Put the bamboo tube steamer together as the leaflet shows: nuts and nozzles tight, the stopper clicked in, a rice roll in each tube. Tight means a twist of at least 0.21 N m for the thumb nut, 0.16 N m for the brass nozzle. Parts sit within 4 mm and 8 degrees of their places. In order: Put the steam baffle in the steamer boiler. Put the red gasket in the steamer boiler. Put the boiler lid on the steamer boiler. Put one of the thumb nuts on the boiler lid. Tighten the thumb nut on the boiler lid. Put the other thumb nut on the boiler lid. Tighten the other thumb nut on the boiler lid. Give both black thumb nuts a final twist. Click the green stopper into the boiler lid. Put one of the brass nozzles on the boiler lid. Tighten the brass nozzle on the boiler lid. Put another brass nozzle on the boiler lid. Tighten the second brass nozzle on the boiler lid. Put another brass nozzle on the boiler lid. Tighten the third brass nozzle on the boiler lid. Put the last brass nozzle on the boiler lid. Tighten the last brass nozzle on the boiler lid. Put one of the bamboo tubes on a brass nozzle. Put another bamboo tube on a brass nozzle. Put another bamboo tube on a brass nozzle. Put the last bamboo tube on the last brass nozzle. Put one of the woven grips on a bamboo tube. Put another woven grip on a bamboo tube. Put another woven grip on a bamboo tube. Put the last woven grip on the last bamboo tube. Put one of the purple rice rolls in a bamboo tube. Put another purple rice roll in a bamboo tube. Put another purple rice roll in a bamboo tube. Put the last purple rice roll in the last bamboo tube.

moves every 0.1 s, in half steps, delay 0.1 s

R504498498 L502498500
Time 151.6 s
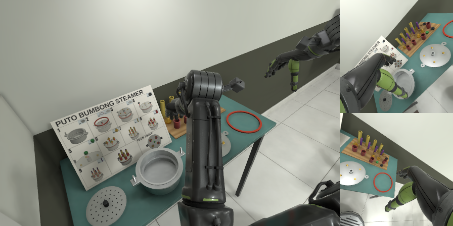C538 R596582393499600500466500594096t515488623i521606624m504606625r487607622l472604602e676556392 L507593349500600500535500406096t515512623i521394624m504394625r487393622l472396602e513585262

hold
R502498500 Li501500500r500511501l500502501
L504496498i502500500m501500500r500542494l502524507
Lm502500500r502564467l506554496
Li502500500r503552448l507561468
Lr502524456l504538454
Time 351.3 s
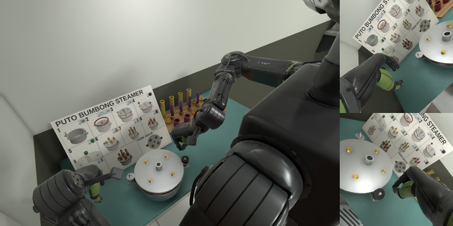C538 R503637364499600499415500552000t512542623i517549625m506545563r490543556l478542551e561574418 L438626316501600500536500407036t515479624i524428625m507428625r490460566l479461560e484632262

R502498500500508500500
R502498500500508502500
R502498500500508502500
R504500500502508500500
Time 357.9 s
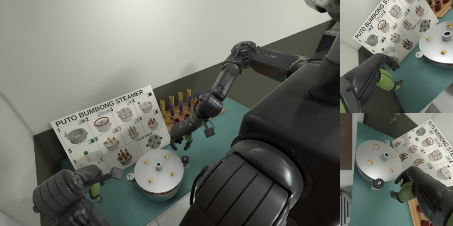C538 R503637364499600499400499500012t515529624i515567625m507544574r490540566l479539560e572567424 L438626316501600500536500407036t515479624i524428625m507428625r490460566l479461560e484631261

Rt499504500i500496500
Rt499504500i500496500
Rt499504500i500496500
Rt500505500i500496500
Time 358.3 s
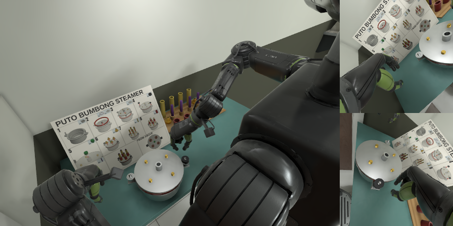C538 R503637364499600499400499500005t515533624i515562625m507544574r490540566l479539560e572567424 L438626316501600500536500407036t515479624i524428625m507428625r490460566l479461560e484631261

Rt500505500i500496500
Rt500505500i500495500
Rt500505500i500495500
Rt500504500i500495500
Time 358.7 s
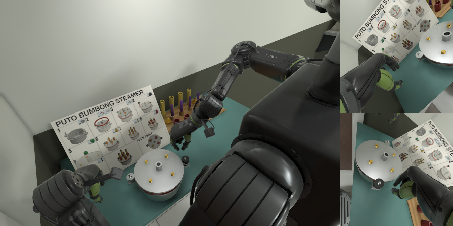C538 R503637364499600499400499500000t515539625i516558625m507544574r490540566l479539560e572567424 L438626316501600500536500407036t515479624i524428625m507428625r490460566l479461560e484631261

Ri500495500
Rt501505498i501496498
Rt502516494i503485494m500500498r500500498l500501498
Rt503527488i505475488m500500497r500500497l501500497
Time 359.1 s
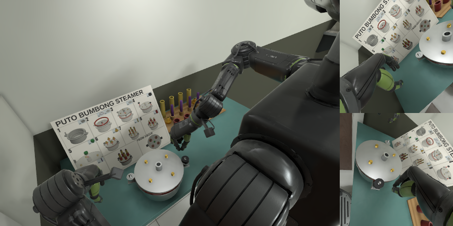C538 R503637364499600499400499500000t515542625i516553626m507544574r490540566l479539560e572567424 L438626316501600500536500407036t515479624i524428625m507428625r490460566l479461560e484631261

Rt504532484i506469483m500500497r500500497l501500497
Rm500500497r500500497l501500497
Rt505531484m500500497r500500497
Rt506530484m500500497r500500497l500500498
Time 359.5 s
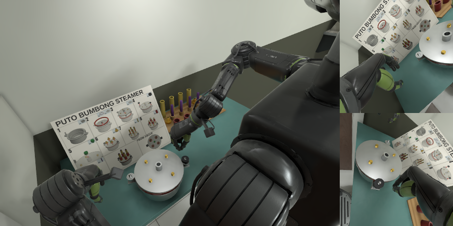C538 R503637364499600499400499500000t513545624i517553625m507544570r490540563l479539556e572567424 L438626316501600500536500407036t515479624i524428625m507428625r490460566l479461560e484631261

Rm500500497r500500497l500500498
Rm500500497l500500498
Rm500500497r500501497l500501498
Rm500500497l500501498
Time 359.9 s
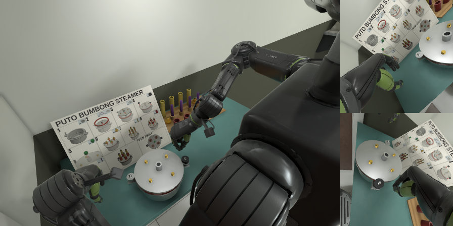C538 R503637364499600499400499500000t512546623i517553625m507544567r490540559l479539554e572567424 L438626316501600500536500407036t515479624i524428625m507428625r490460566l479461560e484631261

hold
Rm500501498r500501499l500501499
Rl500501499
Rr499501499
Rr499501499
hold
Rr500501499
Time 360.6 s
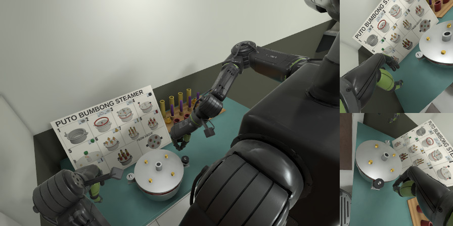C538 R503637364499600499400499500000t512546623i517553625m507545563r490542556l478541551e572567424 L438626316501600500536500407036t515479624i524428625m507428625r490460566l479461560e484631261

hold
hold
Rr500501500
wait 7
R504498500500504500500
R504498500500506500500
R502498500500508500500
R502498500500508502500
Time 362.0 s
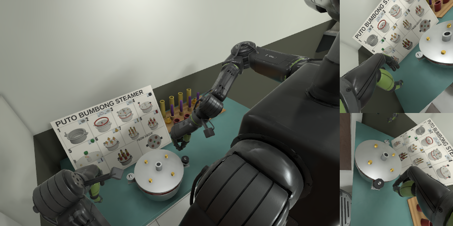C538 R503637364500600499400500502000t512546623i517553625m507545563r490543556l478541551e572567424 L438626316501600500536500407036t515479624i524428625m507428625r490460566l479461560e484631261

R502498500500508502500
R502498500500508500500
R502498498500508500500
R504498500500508500500
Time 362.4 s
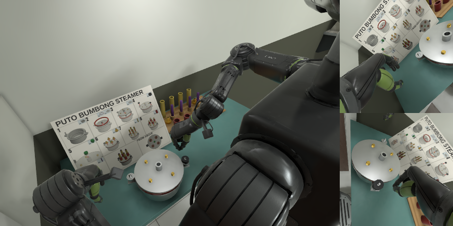C538 R503637365499600499400499508000t512546623i517553625m507545563r490543556l478541551e571569424 L438626316501600500536500407036t515479624i524428625m507428625r490460566l479461560e484631261

R504498500500508500500
R502498500500508500500
R502498500500506500500
R502498500500508500500
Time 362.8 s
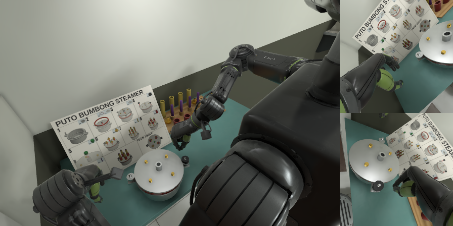C538 R503637364499600499401499514000t512546623i517553625m507545563r490543556l478541551e570570423 L438626316501600500536500407036t515479624i524428625m507428625r490460566l479461560e484631261

R504498500502508500500
R504498498500508500500
R502498500500508500500
R502498500500508500500
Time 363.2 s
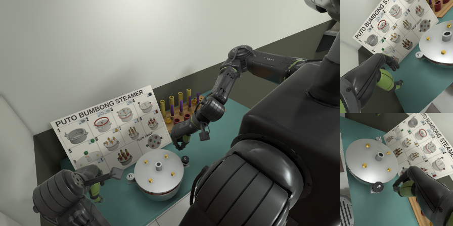C538 R503637364499600499402499520000t512546623i517553625m507545563r490543556l478541551e569571423 L438626316501600500536500407036t515479624i524428625m507428625r490460566l479461560e484631261

R502498500500506502500
R504498500500506502500
R504498500500508500500
R502498500500508500500
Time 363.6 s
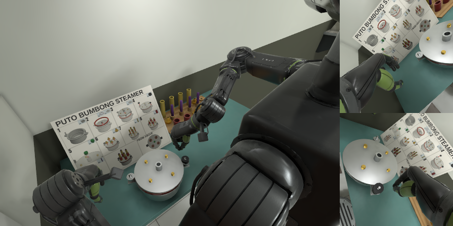C538 R503637365499600499403499525000t512546623i517553625m507545563r490543556l478541551e568572422 L438626316501600500536500407036t515479624i524428625m507428625r490460566l479461560e484631261

R502498500500508500500
R502498500500508500500
R502498498500508500500
R502498500500508500500
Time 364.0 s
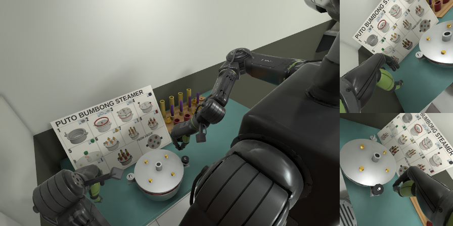C538 R503637364499600499405499531000t512546623i517553625m507545563r490543556l478541551e567573421 L438626316501600500536500407036t515479624i524428625m507428625r490460566l479461560e484631261

R504498500500508500500
R504500500500508500500
R504500500500506500500
R502498500
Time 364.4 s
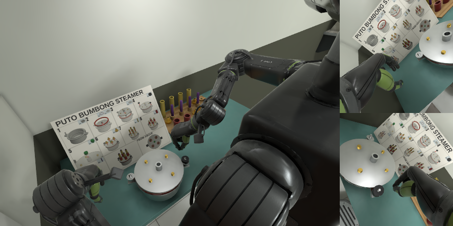C538 R503637364499600499407499537000t512546623i517553625m507545563r490543556l478541551e565574421 L438626316501600500536500407036t515479624i524428625m507428625r490460566l479461560e484631261

hold
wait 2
Rt506525487i505474485m500500501l500500501
Rt504504497i501494496m500498503r500500503l500500503
Rt503482501i499516500m500497507r500498505l501498507
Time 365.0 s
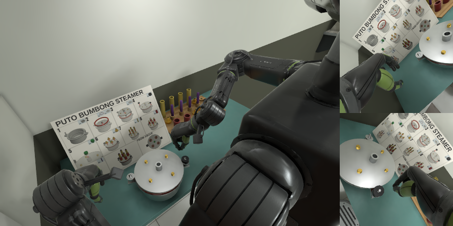C538 R503637364499600499407499538000t512545623i517552625m507545563r490543556l478541551e565574420 L438626316501600500536500407036t515479624i524428625m507428625r490460566l479461560e484631261

Rt503476501i499520500m500499510r500497508l500499505
Rt501476502i498523501r500498506l500499503
Rt500483500r500499505l500500502
Rr500500502
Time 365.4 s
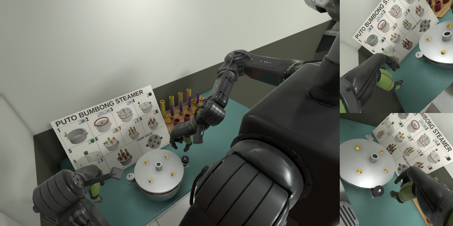C538 R503637364499600499407499538018t515524625i516571625m507543573r490540564l478540557e565574420 L438626316501600500536500407036t515479624i524428625m507428625r490460566l479461560e484631261

hold
Rl500500501
hold
hold
Rl501499501
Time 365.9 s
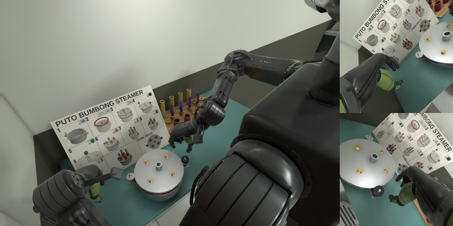C538 R503637364499600499407499538030t515516624i515577625m507543574r490540566l479539559e565574420 L438626316501600500536500407036t515479624i524428625m507428625r490460566l479461560e484631261

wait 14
R502498500500506500500
R502498500500510500500
R502498500500512500500
R502498500500514502500
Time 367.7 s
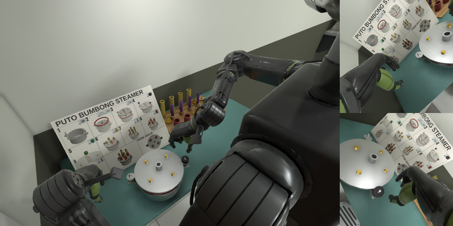C538 R503637364499600499409500541030t515516624i515577625m507543574r490540566l479539560e564574420 L438626316501600500536500407036t515479624i524428625m507428625r490460566l479461560e484631261

R504498500502514500500
R504498500500514500500
R502498500500514500500
R502500500500514500500
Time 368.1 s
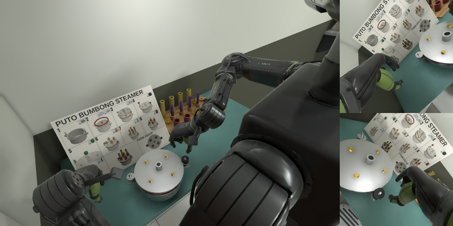C538 R503637364499600499414499550030t515516624i515577625m507543574r490540566l479539560e562576418 L438626316501600500536500407036t515479624i524428625m507428625r490460566l479461560e484631261

R502500500500514500500
R502498500500514500500
R502496500500512500500
R502498500500512500500
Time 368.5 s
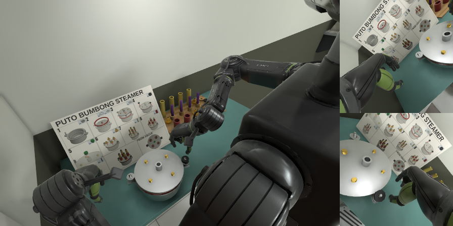C538 R503637364499600499419500559030t515516624i515577625m507543574r490540566l479539560e560578417 L438626316501600500536500407036t515479624i524428625m507428625r490460566l479461560e484631261

hold
hold
hold
Rt500505500i500495500
hold
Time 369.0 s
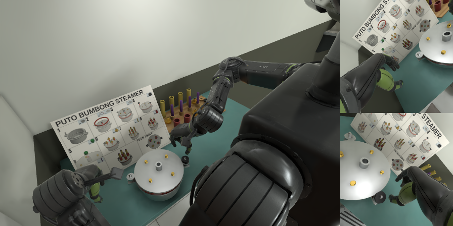C538 R502637364499600499423500563030t515516624i515577625m507543574r490540566l479539560e559579416 L438626316501600500536500407036t515479624i524428625m507428625r490460566l479461560e484631261

Ri500495500
Rt500504500i500495500
Ri500495500
Rt500503500i500495500
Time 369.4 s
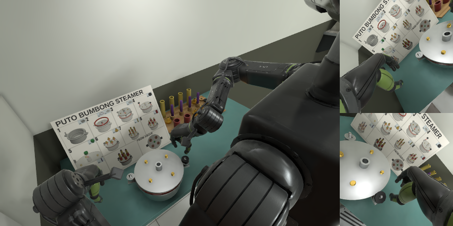C538 R502637364499600499423500563022t515521624i515572625m507543574r490540566l479539560e559579416 L438626316501600500536500407036t515479624i524428625m507428625r490460566l479461560e484631261

Rt500504500i500495500
Ri500495500
Rt500504500i501495500
Rt500504500i501494500
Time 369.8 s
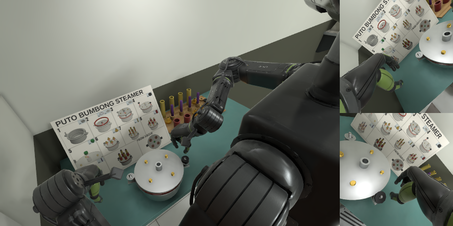C538 R502637364499600499423500563015t515525624i515566626m507543574r490540566l479539560e559579416 L438626316501600500536500407036t515479624i524428625m507428625r490460566l479461560e484631261

Rt500504500i501494500
Rt500504500i500495500
Rt500504500i500494500
Rt499504500i500494500
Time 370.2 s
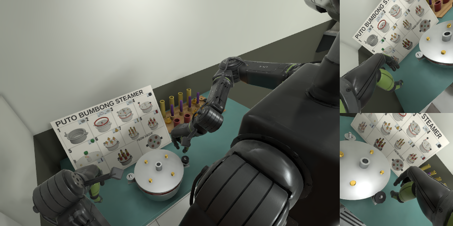C538 R502637364499600499423500563007t515529624i516559626m507543574r490540566l479539560e559579416 L438626316501600500536500407036t515479624i524428625m507428625r490460566l479461560e484631261

Rt500504500i501494500
Rt500504500i501495499
Rt500505500
Rt500505500
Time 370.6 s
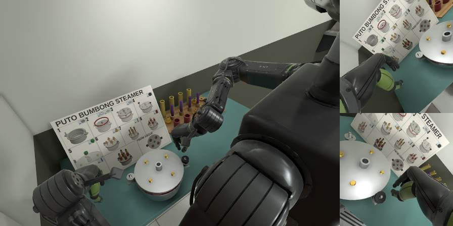C538 R502637364499600499423500563000t515534624i517552626m507543574r490540566l479539560e559579416 L438626316501600500536500407036t515479624i524428625m507428625r490460566l479461560e484631261

Rt500505500
Rt500505500
Rt500505500
Rt500505498i500496499
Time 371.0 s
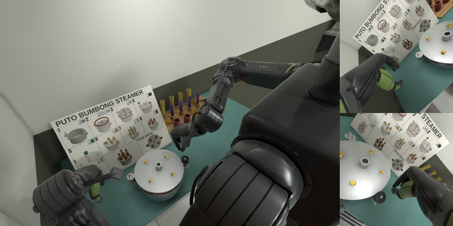C538 R502637364499600499423500563000t515539625i517552625m507543574r490540566l479539560e559579416 L438626316501600500536500407036t515479624i524428625m507428625r490460566l479461560e484631261

Rt501515494i502485494m500500498r500500498l500500498
Rt503525488i505474487m500500497r500500497l500500497
Rt504531484i506469482m500500497r500500497l501500497
Ri507469483m500500497r500500497l501501497
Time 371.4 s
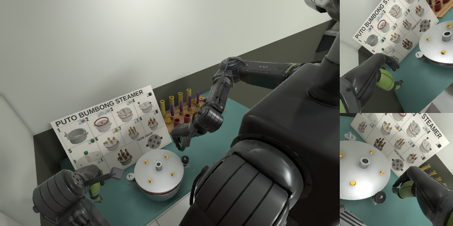C538 R502637364499600499423500563000t514542624i517550625m507543572r490540564l479539558e559579416 L438626316501600500536500407036t515479624i524428625m507428625r490460566l479461560e484631261

Rm500500497r500500497
Ri506470483m500500497r500500497l500500498
Rm500500497r500500497l500500498
Rm500500497l500500498
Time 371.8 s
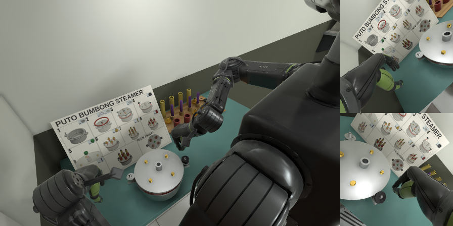C538 R502637364499600499423500563000t512542623i517549625m507544568r490540561l479540555e559579416 L438626316501600500536500407036t515479624i524428625m507428625r490460566l479461560e484631261

Rm500500497r500501497l500501498
Rm500500497l500501498
Rm500501498
Rm500501498r499501499l500501499
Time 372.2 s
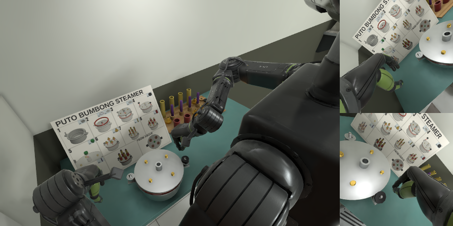C538 R502637364499600499423500563000t512542623i517549625m507544565r490541557l479540552e559579416 L438626316501600500536500407036t515479624i524428625m507428625r490460566l479461560e484631261

Rm500501499l500501499
Rr500501499
Rr500502499
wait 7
R504498500500504502500
R504498500500506502500
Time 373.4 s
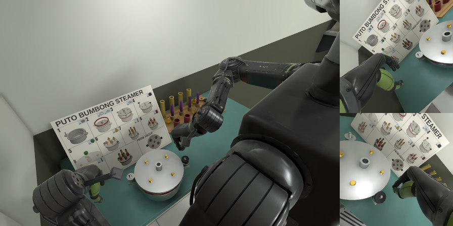C538 R502637364499600499423500563000t512542623i517549625m507545563r490543556l478542551e559579416 L438626316501600500536500407036t515479624i524428625m507428625r490460566l479461560e484631261

R502498500500506500500
R502498500500508500500
R502498500500508500500
R502498500500508500500
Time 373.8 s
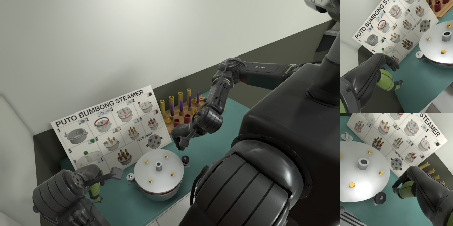C538 R502637364499600499426499567000t512542623i517549625m507545563r490543556l478542551e558580415 L438626316501600500536500407036t515479624i524428625m507428625r490460566l479461560e484631261

R502498500500508500500
R504498500500508500500
R504498500500508500500
R502498498500508500500
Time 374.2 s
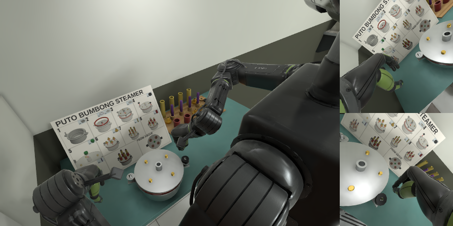C538 R502637365499600500430499571000t512542623i517549625m507545563r490543556l478542551e557581414 L438626316501600500536500407036t515479624i524428625m507428625r490460566l479461560e484631261

R502498498500508500500
R502498500500508500500
R502498502500508500500
R504498500502508500500
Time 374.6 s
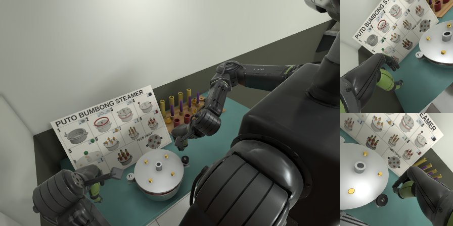C538 R502637364499600499434500575000t512542623i517549625m507545563r490543556l478542551e556582413 L438626316501600500536500407036t515479624i524428625m507428625r490460566l479461560e484631261

R504498500500506502500
R502498500500506502500
R502498500500508500500
R502498498500508500500
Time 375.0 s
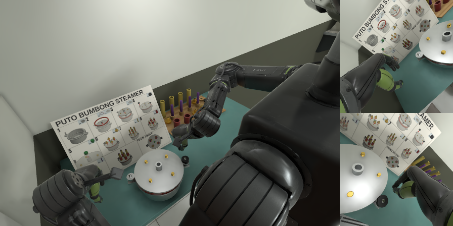C538 R502637365498600500438499579000t512542623i517549625m507545563r490543556l478542551e555583412 L438626316501600500536500407036t515479624i524428625m507428625r490460566l479461560e484631261

R502498500500508500500
R502498500500508500500
R504498500500508500500
R504498500500508500500
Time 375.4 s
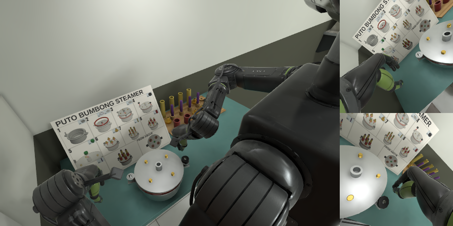C538 R502637364499600500443499582000t512542623i517549625m507545563r490543556l478542551e554584411 L438626316501600500536500407036t515479624i524428625m507428625r490460566l479461560e484631261

R502498500500508500500
R502498500500508500500
R502498500500508500500
R502498500500508500500
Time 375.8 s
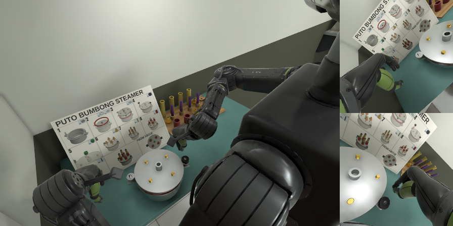C538 R502637364499600500448500586000t512542623i517549625m507545563r490543556l478542551e553585409 L438626316501600500536500407036t515479624i524428625m507428625r490460566l479461560e484631261

R504498500500508500500
R504498500
hold
hold
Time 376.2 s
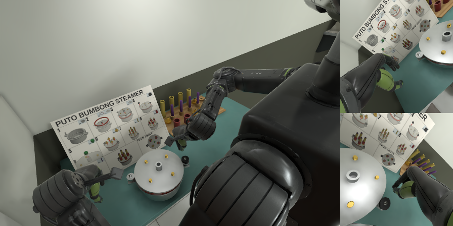C538 R502637364499600500453500588000t512542623i517549625m507545563r490543556l478542551e552586408 L438626316501600500536500407036t515479624i524428625m507428625r490460566l479461560e484631262

Rt506525488i505475486r500500501l500500501
Rt504505496i501495496m500499505r500499502l501498502
Rt503482501i498521501m500501507r500499505l501498504
Rt503476502i498525501m500499510r500498505l501498507
Rt501476502m500498505r500499504
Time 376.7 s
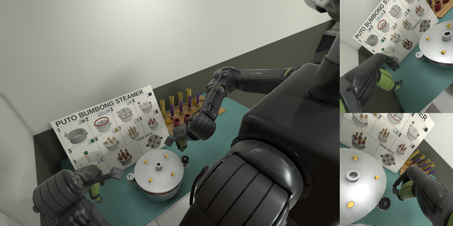C538 R502637364499600500453500588001t514535623i516558625m507545569r490542559l479540554e552586408 L438626316501600500536500407036t515479624i524428625m507428625r490460566l479461560e484631262

Ri499513500m499499504
Rr500500502l500500502
Rr500500502
Rm500500501r500500502
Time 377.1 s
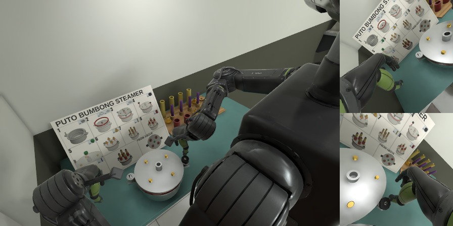C538 R502637364499600500453500588029t515516625i515577626m506543574r490541563l479539559e552586408 L438626316501600500536500407036t515479624i524428625m507428625r490460566l479461560e484631262

Rr500500502
hold
Rr500499501
Rr500499501
hold
hold
hold
Rt501500500
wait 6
Rt500500499
hold
hold
R502498500500488502500t500500501e500482508
R504498500500474502500
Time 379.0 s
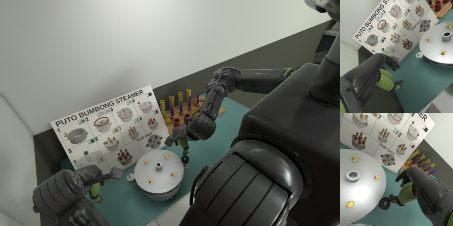C538 R502637364499600500453500588029t515517624i515577626m506543574r490540566l479539560e552586408 L438626316501600500536500407036t515479624i524428625m507428625r490460566l479461560e484631261

R504498500500468500500
R504498500500466500500
R504498502500466500500e519478519
R504498500500468500500
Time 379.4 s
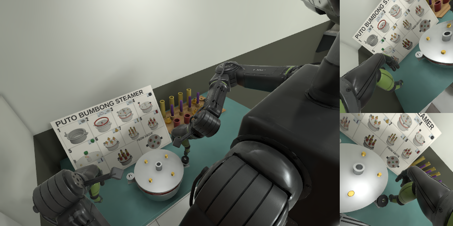C538 R502637364499600500435499576029t515516625i515577626m506543574r490540566l479539560e555581413 L438626316501600500536500407036t515479624i524428625m507428625r490460566l479461560e484632262

R502498500500468500500
R502498500500466500500
R502498500500468500500
R504498500500468502500e525480519
